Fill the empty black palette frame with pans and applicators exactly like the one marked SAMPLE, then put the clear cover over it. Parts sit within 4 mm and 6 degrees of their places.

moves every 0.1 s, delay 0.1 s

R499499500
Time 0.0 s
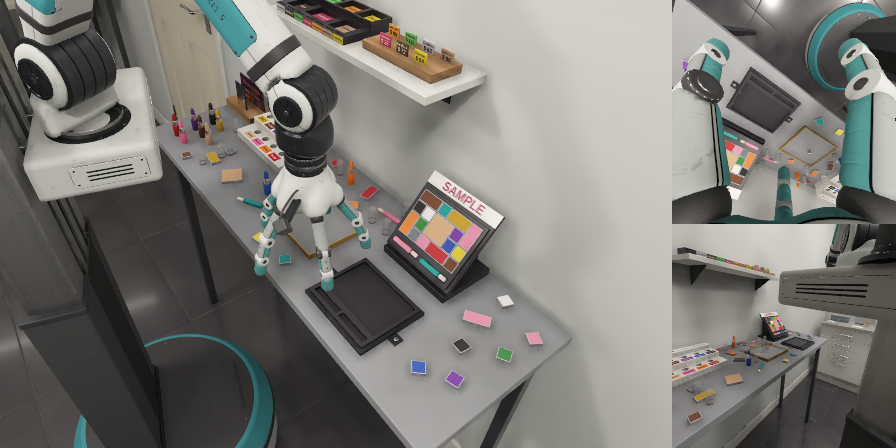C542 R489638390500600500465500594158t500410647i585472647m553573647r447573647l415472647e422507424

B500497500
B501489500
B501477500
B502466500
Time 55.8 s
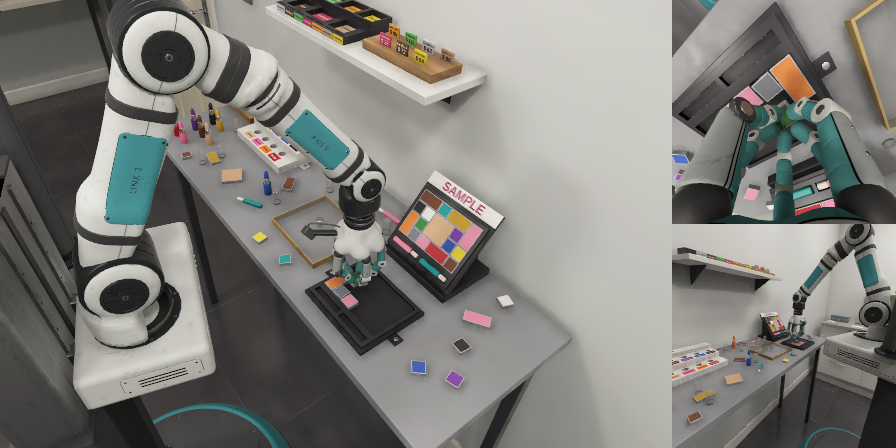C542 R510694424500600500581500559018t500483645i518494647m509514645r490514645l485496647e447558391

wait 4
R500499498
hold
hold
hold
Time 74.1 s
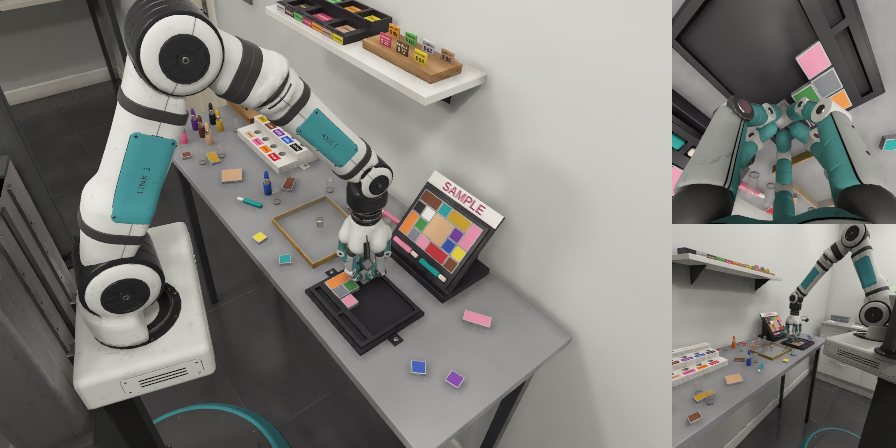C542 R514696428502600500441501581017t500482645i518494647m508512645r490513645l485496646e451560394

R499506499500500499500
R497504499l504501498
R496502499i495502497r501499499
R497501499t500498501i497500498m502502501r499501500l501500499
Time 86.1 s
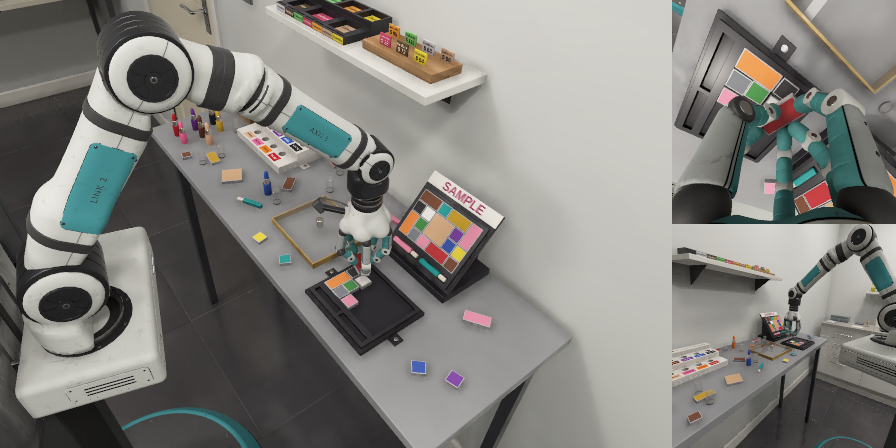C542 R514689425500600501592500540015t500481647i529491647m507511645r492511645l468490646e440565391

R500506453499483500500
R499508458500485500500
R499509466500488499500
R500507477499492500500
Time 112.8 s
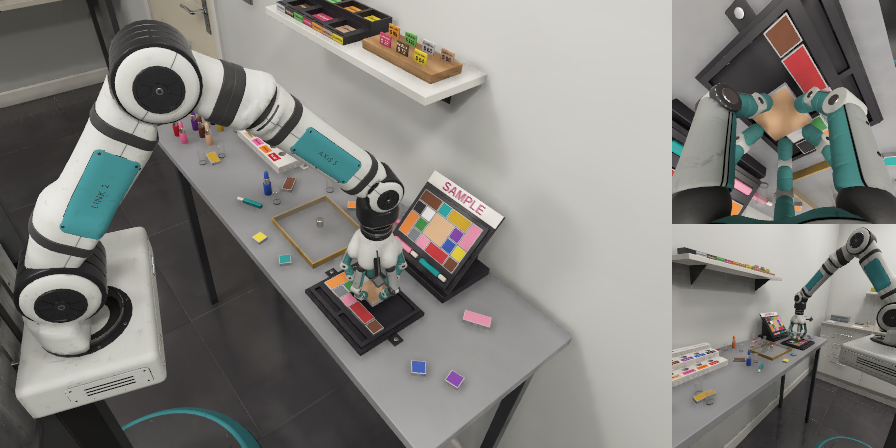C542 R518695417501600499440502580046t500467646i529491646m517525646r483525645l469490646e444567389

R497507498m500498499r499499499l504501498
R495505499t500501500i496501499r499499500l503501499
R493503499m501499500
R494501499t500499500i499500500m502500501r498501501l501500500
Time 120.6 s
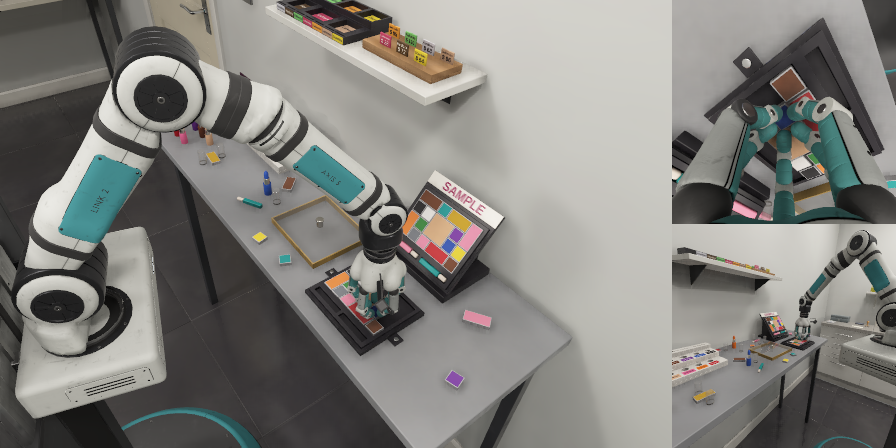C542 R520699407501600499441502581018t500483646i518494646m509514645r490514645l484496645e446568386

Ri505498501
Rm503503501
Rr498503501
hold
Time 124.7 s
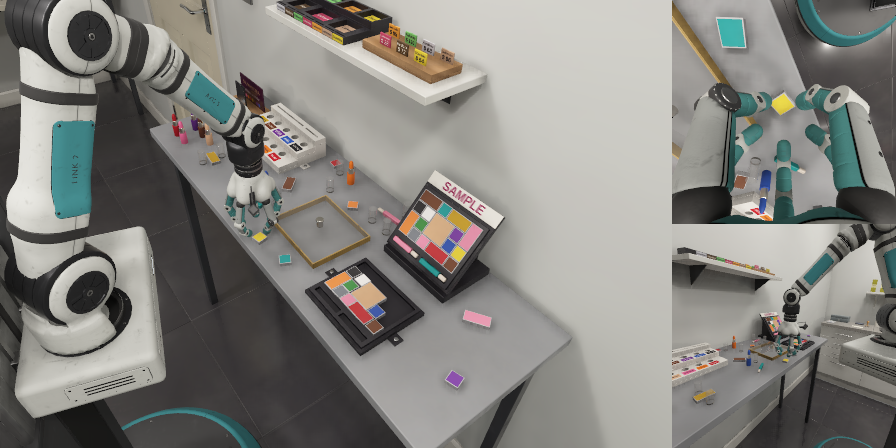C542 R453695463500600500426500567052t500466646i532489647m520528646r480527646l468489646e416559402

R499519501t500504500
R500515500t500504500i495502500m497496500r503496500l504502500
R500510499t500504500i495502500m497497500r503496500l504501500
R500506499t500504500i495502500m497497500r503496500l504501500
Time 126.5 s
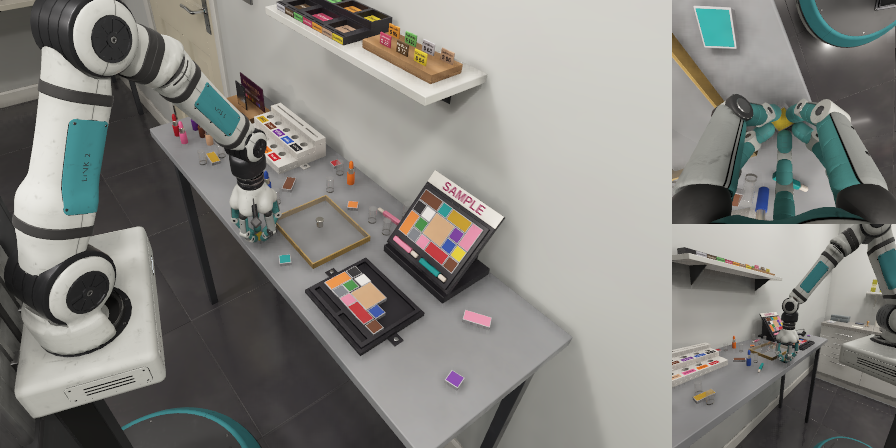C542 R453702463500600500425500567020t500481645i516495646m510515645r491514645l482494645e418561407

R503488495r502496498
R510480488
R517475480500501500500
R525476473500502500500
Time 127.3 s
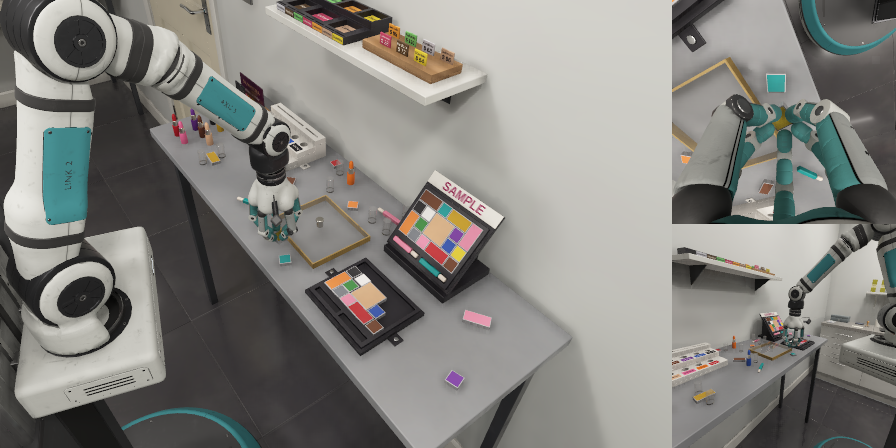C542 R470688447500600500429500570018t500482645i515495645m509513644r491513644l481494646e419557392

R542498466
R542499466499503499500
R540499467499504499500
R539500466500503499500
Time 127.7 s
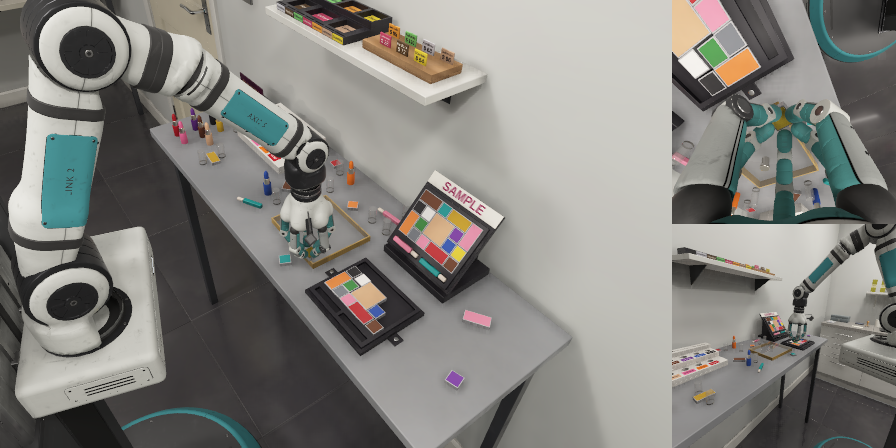C542 R489687433500600500432499574017t500482645i515495645m509513644r491513644l481494646e426558389

R540502465500503499500
R538504464499504500500
R537504465499503500500
R537505465500503499500
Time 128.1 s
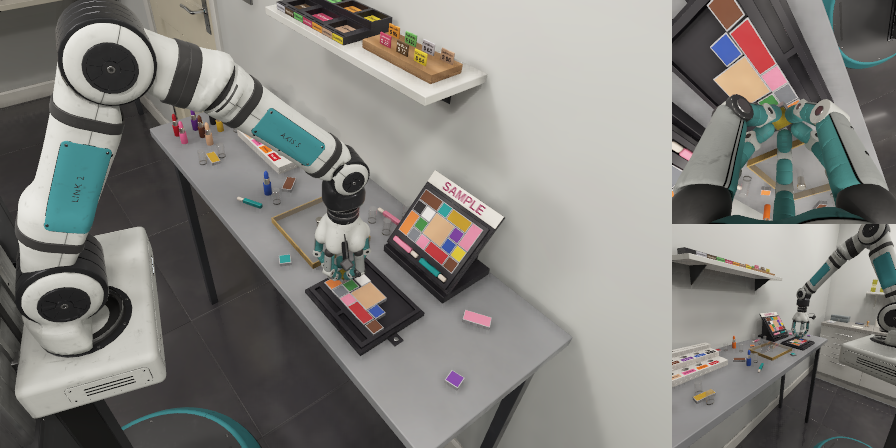C542 R507689418499600500436499577017t500482645i515495645m509513644r491513644l481494646e436562386

R537507466500503499500
R532509471499503499500
R525509478
R516506485500501499500
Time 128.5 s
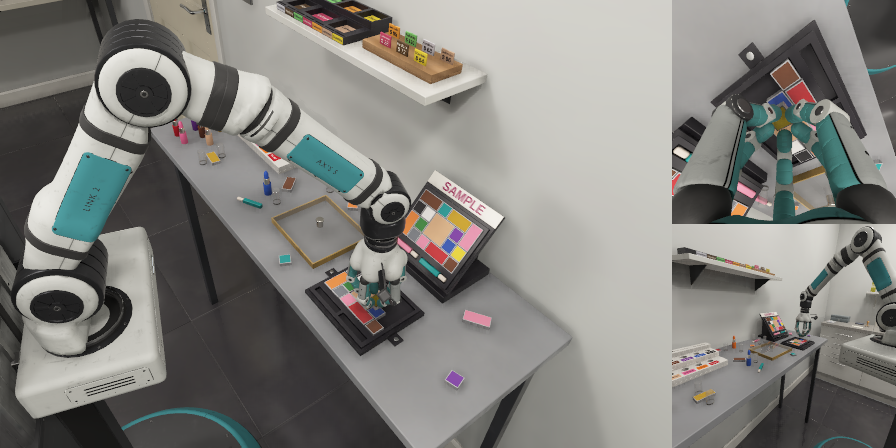C542 R522692404499600500440500580017t500482645i515495645m509513644r491513644l481494646e446567384

R509502491500501499500
R504500495
hold
hold
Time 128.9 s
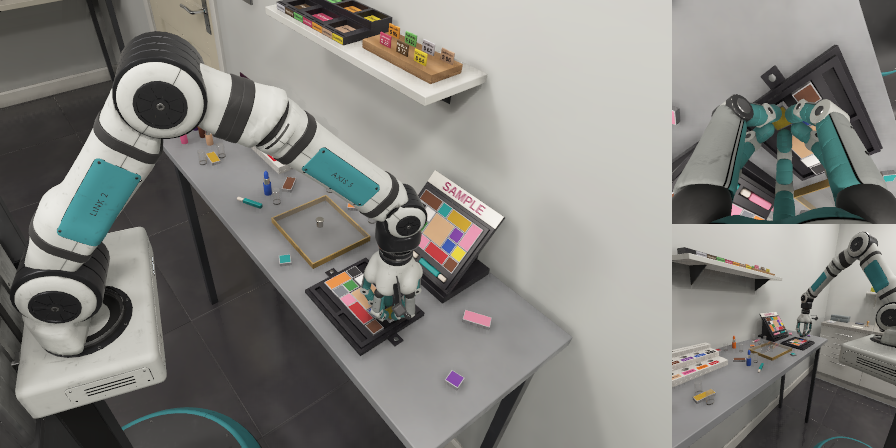C542 R526694401500600500440500580017t500482645i515495645m509513644r491513644l481494646e448568383

hold
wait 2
R498499500
hold
R499499500
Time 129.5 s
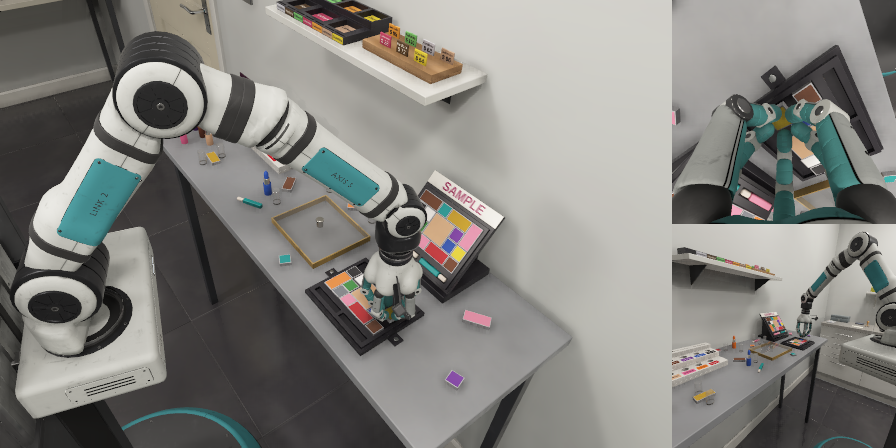C542 R526694401500600500440500580017t500482645i515495645m509513644r491513644l481494646e447568383

hold
hold
R497504498497500498500t500501500m499498499
R495509498495500496500i496501498m499499499r501498499l505501497
R496508498496500496500t500501500i497501498l504501498
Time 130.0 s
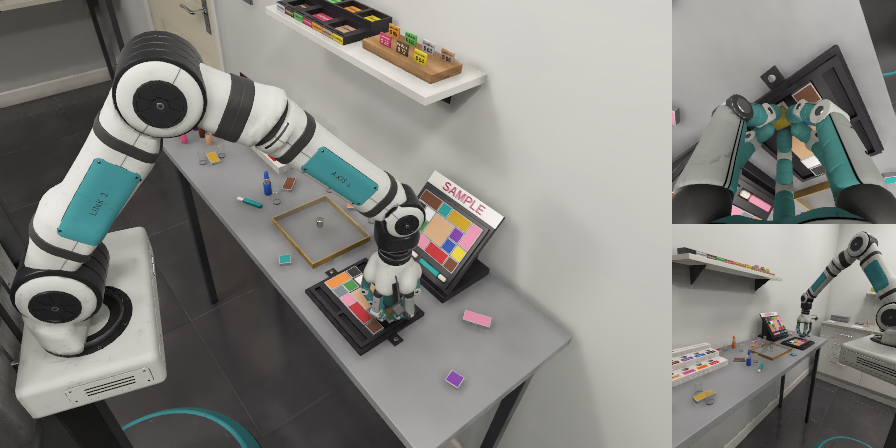C542 R525695401502600497440504580017t500482645i515495645m509513644r492513644l481495646e447568384

R498504499t500500499i497501499r500499500
R496502501t500499500m500499500
R493501502i498500499m501500500
R495500500502500502500l503501499
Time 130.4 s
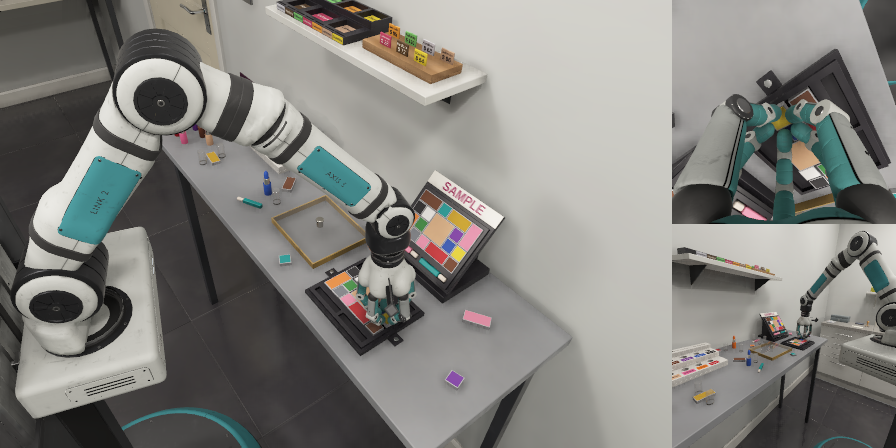C542 R524698401505600495441507580018t500481645i515496646m509513644r492513644l481494646e446568385

R499501498504500503500
R501501497503500502500
R500500497
Rt500499501i500499500m501502501r498501501l501500499
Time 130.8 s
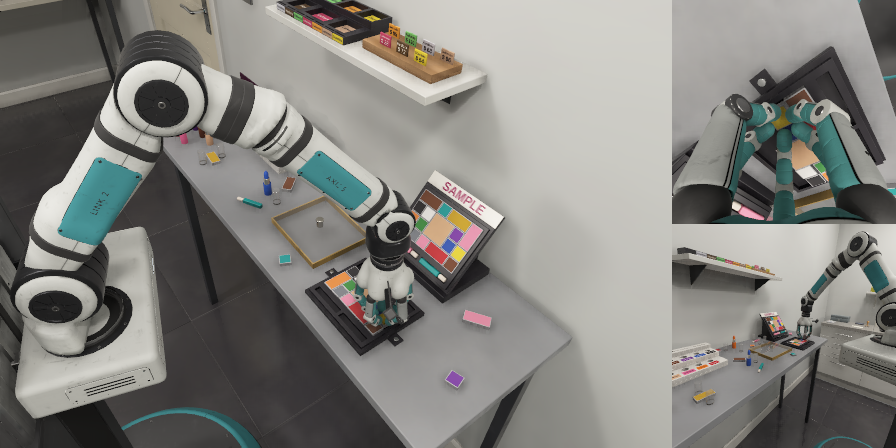C542 R523698401502600498440503580018t500481645i515496645m510513644r491513645l482494646e448568384

R499500499501500500500t500497501i504498501m503504502r496504501l498499500
Rt500495502i507497501m504506502r495506502l496498501
Rt500496501i507498501r496506501
Rl497499501
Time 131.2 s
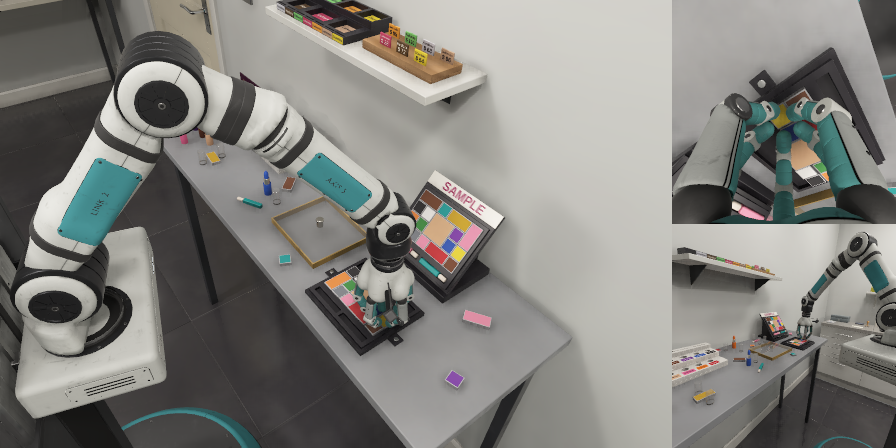C542 R523698401502600499440502580027t500477646i519494646m513517646r488517646l480493646e448568383

hold
hold
hold
R500493498500501500500
R501487497500503500500t500498500i502499500m501502500r499502500l498499500
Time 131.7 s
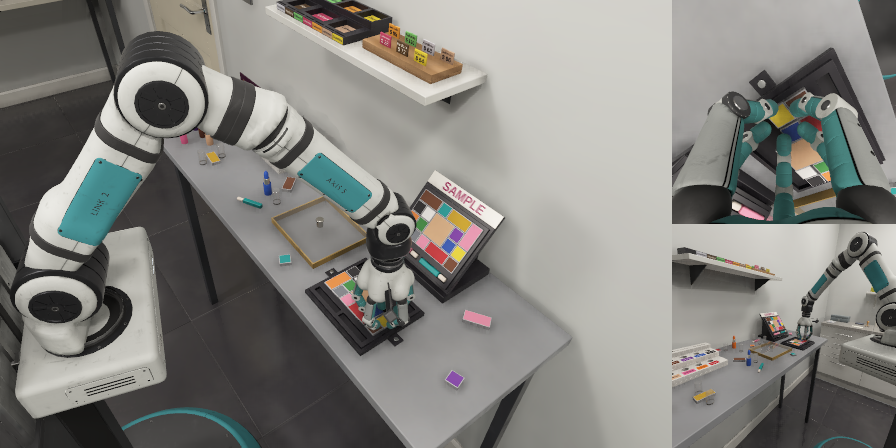C542 R523698401502600499441502580032t500476647i523493647m514519646r486519646l478493647e447568383

R506481493500508500500t500495500i505498500m503505500r497504500l494498500
R512479488500514500500t500492500i508497500m505507500r495507500l491497500
R518482481501522500500t500492500i508497500m505507500r495507500l492497500
R522487476501528500500
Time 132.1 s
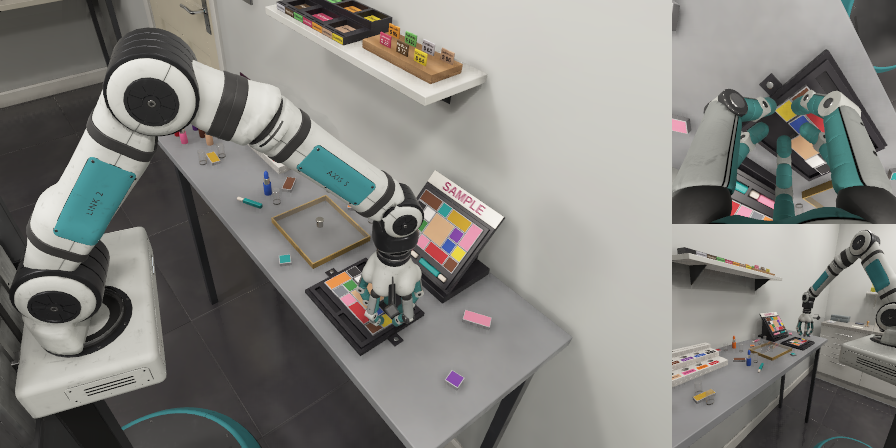C542 R527690397502600499455502589043t500470647i528491646m517524646r483524646l472491647e447567381

R525492473501531500500i503499500l497499500
R526496472501532500500
R526500473500532501500
R526503475500532501500
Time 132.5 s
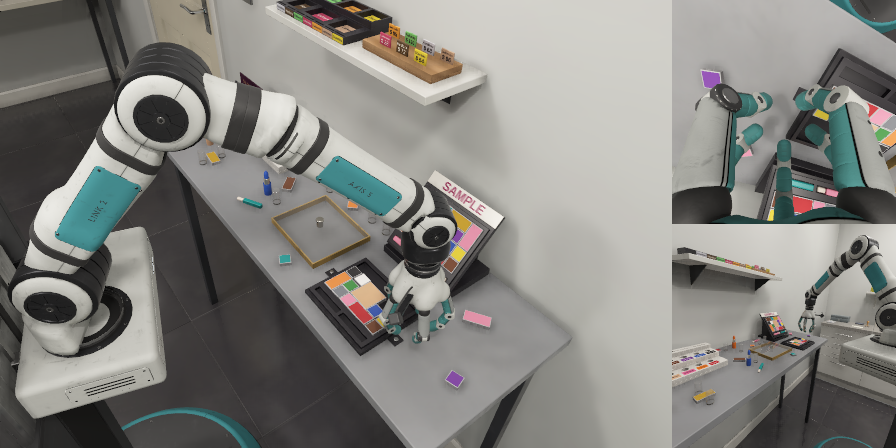C542 R539688386501600500501500600052t500466647i532489647m520528646r480528646l468489647e453572376

R525506475501532500500
R523507474500531500500
R521506477500527500500
R517506482500521499500
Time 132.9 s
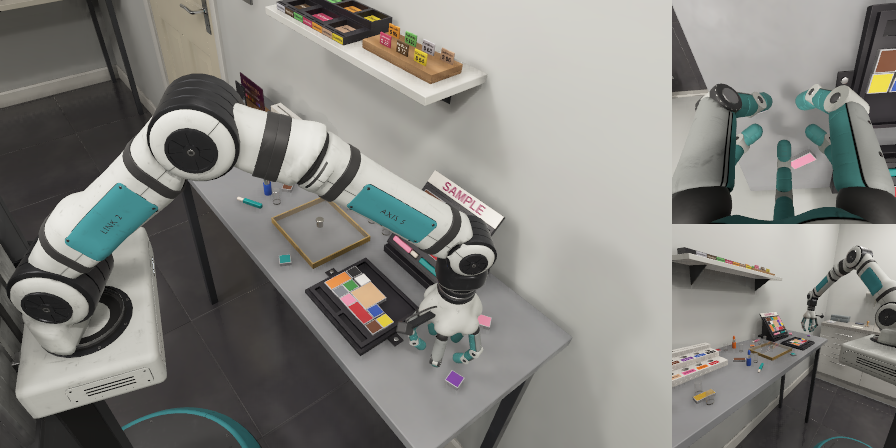C542 R550690375499600500547500588052t500466647i532489647m520528646r480528646l468489647e462579372

R512504488500514499500
R507502493500508499500
R503501497500504500500
hold
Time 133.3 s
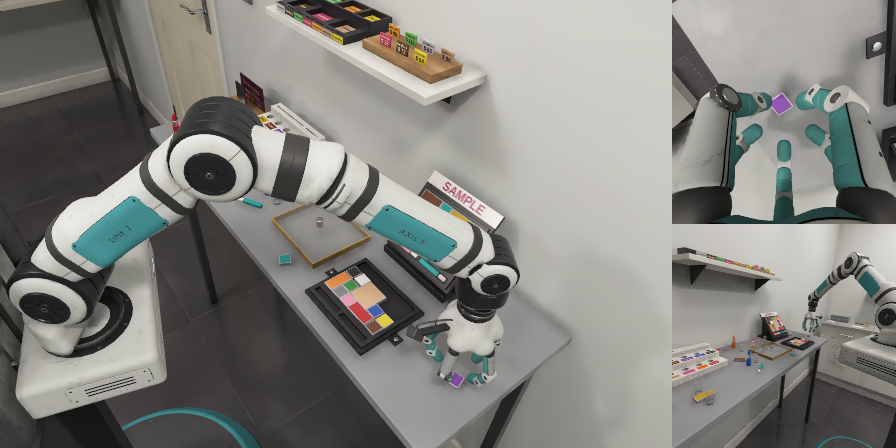C542 R555692370500600501563500577052t500466647i532489647m520528646r480528646l468489647e465583370

hold
hold
R499509500t500503500i497501500m498498500r501498500l504501500
R500518501500499499500t500505500i495502500m497496500r502497500l505502500
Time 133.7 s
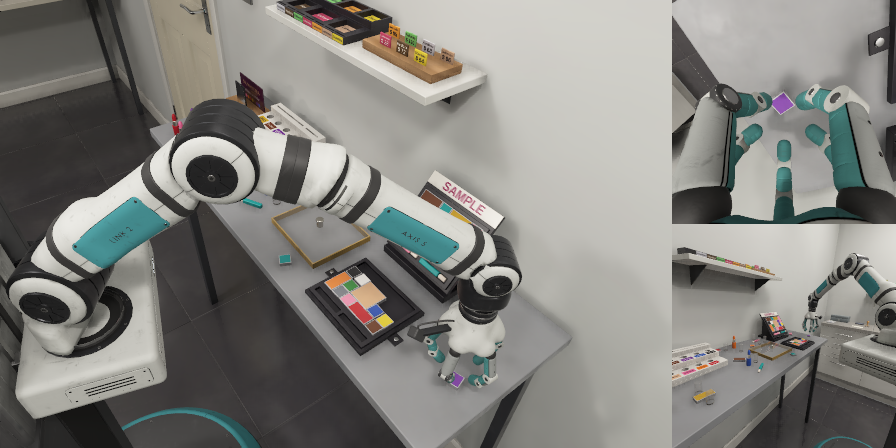C542 R555694370500600501564500577051t500467647i532489647m520527646r480527646l468489647e465583371

R500519501l505502500
R499514501t500505500i495502500m497496500r502497500l505502500
R499511500t500505500i495502500m497496500r502497500l505502500
R500507499t500505500i495502500m497496500r502497500l505502500
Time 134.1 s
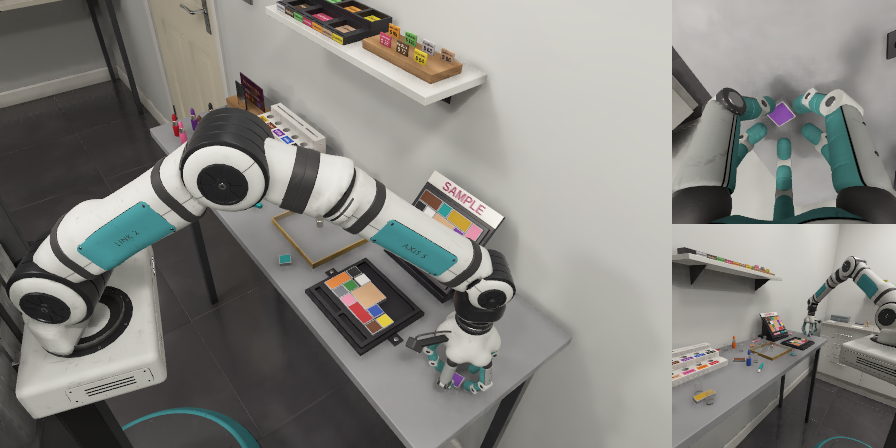C542 R556701371500600501563500578040t500473647i526492647m516523647r483524646l474492647e468586371

R500503499t500505500i495502500m497496500r502497501l505502500
Rt500505500i495501500m497496500r502497501l506502500
Rt500505500i495501500m497496500r503496500l506502500
Rt500505500i495501500m497496500r503495500l506502500
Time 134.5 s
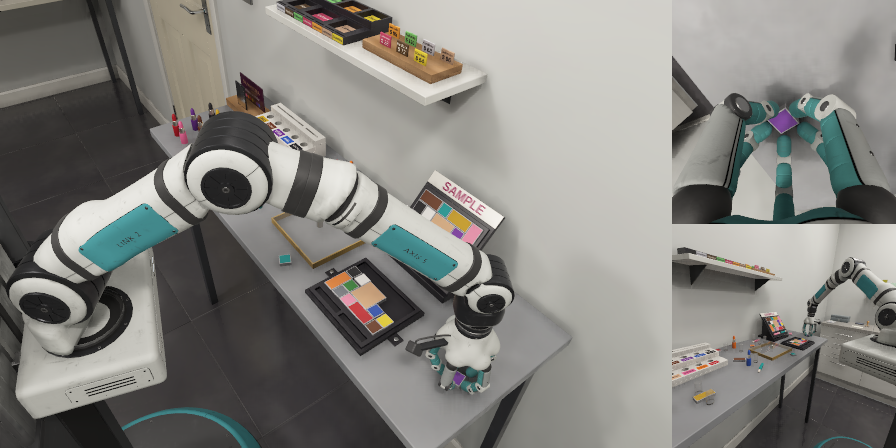C542 R556702371500600501563499578030t500479647i521493647m513519647r485521647l480494647e468587371

R499499499t500500499i495502500m500499500r504495500l501500500
R499500499t500501499i498501499m499498499r501499499l503501498
Rt500505498i493502497m496494497r503495497l508502496
R499501499t500507498i491503495m494492496r504493496l511503495
Rr504493496
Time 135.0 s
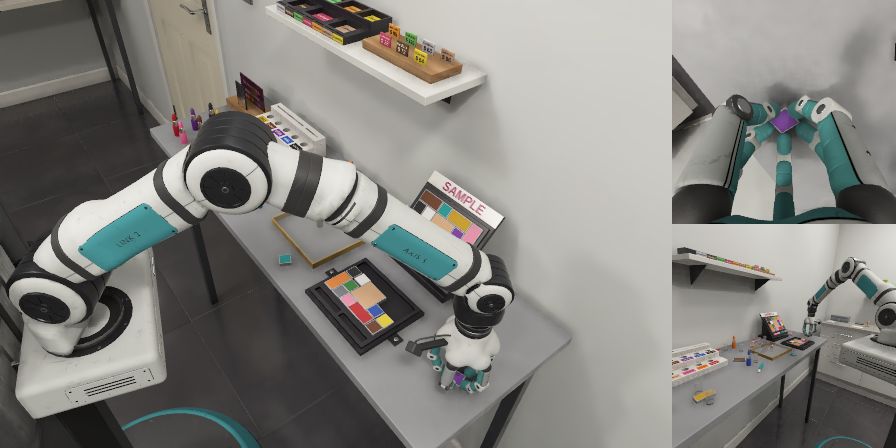C542 R556702370500600501563499578027t500480646i519494647m512517647r487519647l481494647e468587371

Rm496493496
Rm498494497r502495497l508502496
Rm498494497r502496498
R498501499
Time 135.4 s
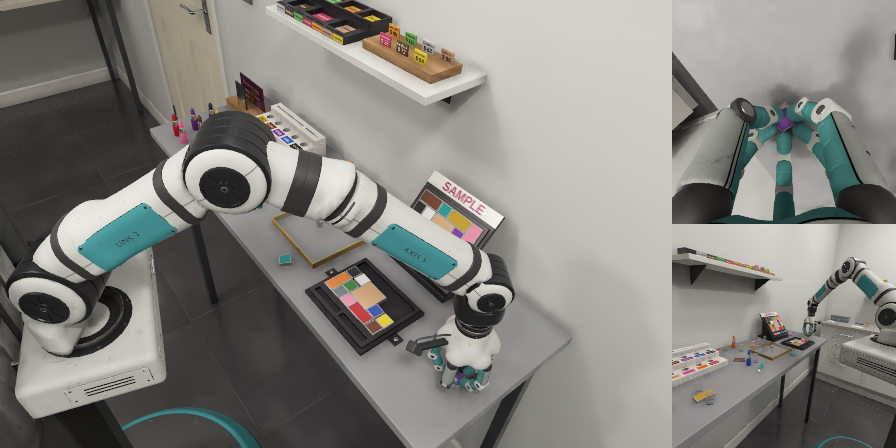C542 R556702370500600501563499578019t500485645i517495646m510516646r489516645l484495646e468587371

R498495500
R497487502
R493477509500501500500
R487471517500503500500t500501499i495501497m499497498r501498499l506501497
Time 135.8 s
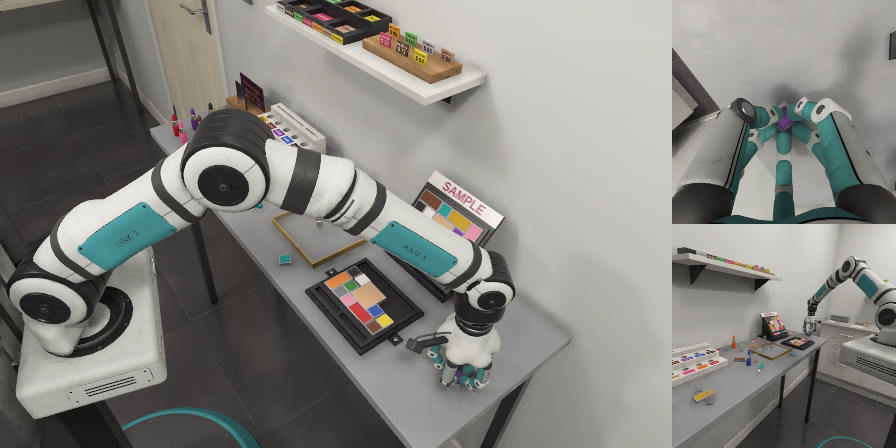C542 R555698371500600501563500577019t500484645i517495646m509515645r489515645l484495646e465584371

R481471527500505500500i496501498m500498499r501499500l504501498
R475476536500507500500
R472487541500507500500
R470497543500508501500i495502498m499497499r501499499l505501498
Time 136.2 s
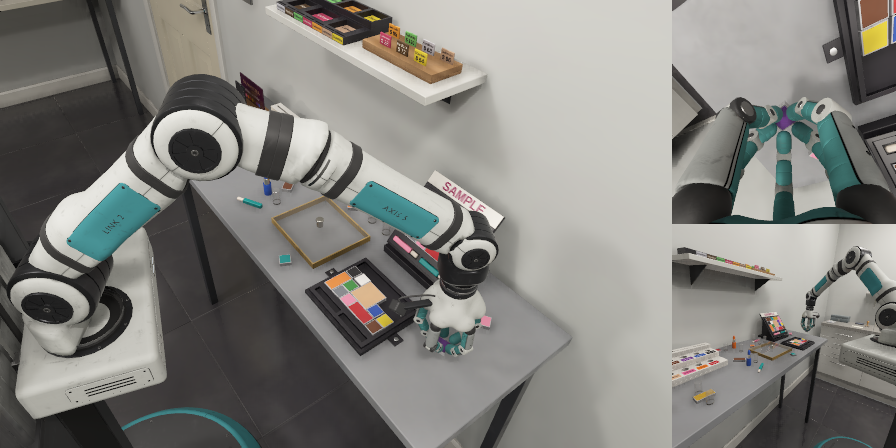C542 R546688384501600500570499572019t500484645i517494646m510515645r489515645l484496646e456574377

R470506542500508501500i494502497m499497498r501498498l506501497
R471511540500507500500i495502498m499497499l505501498
R475512535501506500500i494502497m499497498r501498499l505501497
R480510528501505500500
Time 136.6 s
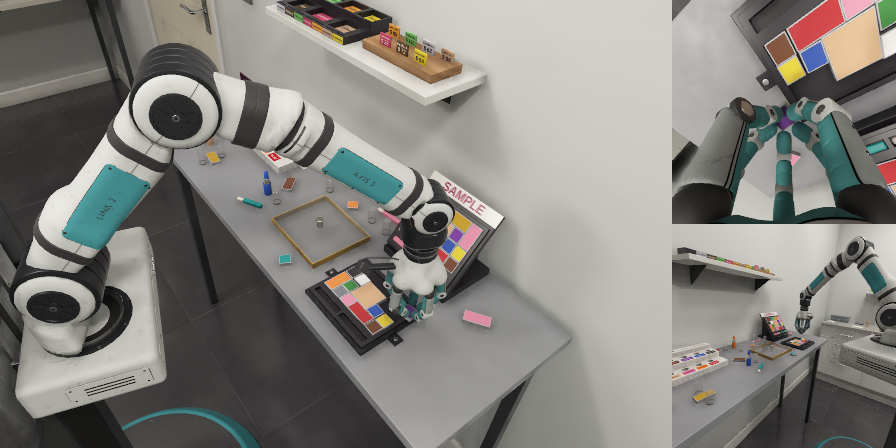C542 R533691403500600500577500563019t500484645i518495646m510514645r489515644l484496646e450570384

R487507518500504500500l506501497
R491504510
R496502504501501501500
hold
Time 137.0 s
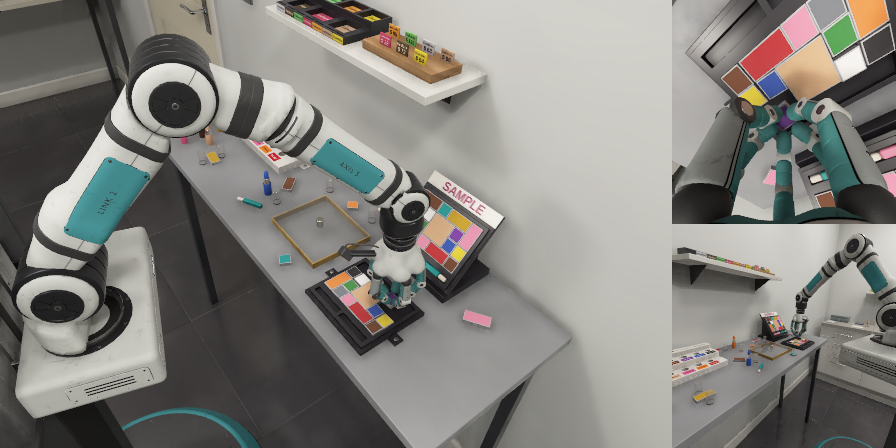C542 R528694410500600499580500559019t500484645i518495646m510514645r489515645l484496646e450570387

hold
hold
R499503498499501500500l505501497
R499506498499501501500i495501497m499498499r501499499l505500498
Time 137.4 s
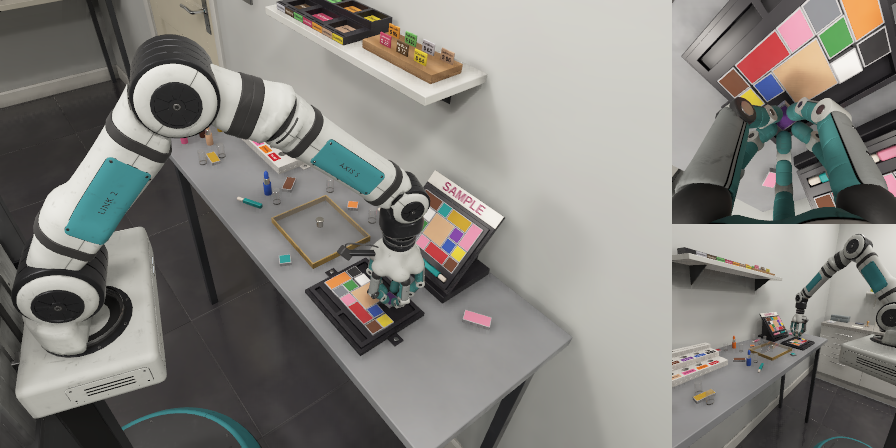C542 R528694410500600500581500559019t500484645i518495646m510514645r489515645l484496646e450571387

R499507499499501501500t500501499l504500498
R498506500i496501498m500498500
R496505500r500500499
R495503499t500500501m500499499r500501500l503500498
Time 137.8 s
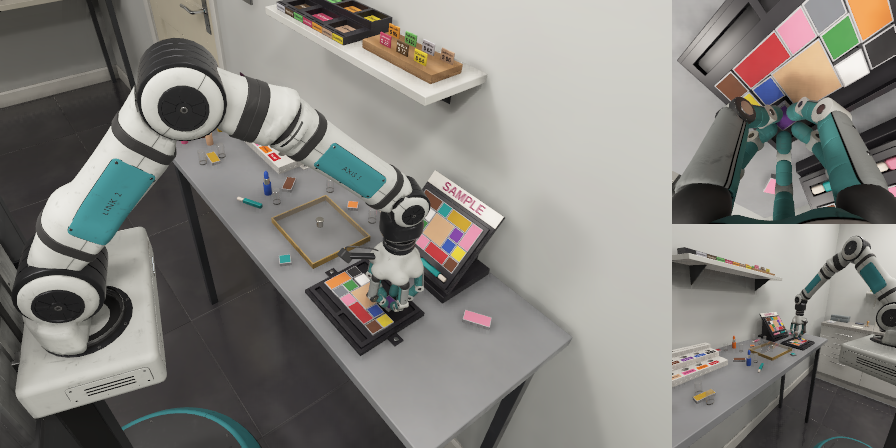C542 R527698410499600498582502558019t500484645i518494646m510514645r489515645l484496646e451572388

Rt500498501i498500499m501500500r499501501l501499499
Rt500495501i502499500m503503501r498503502l496498500
Rt500492501i505498500m504505502r497504502l493497501
Ri506498501m504505502
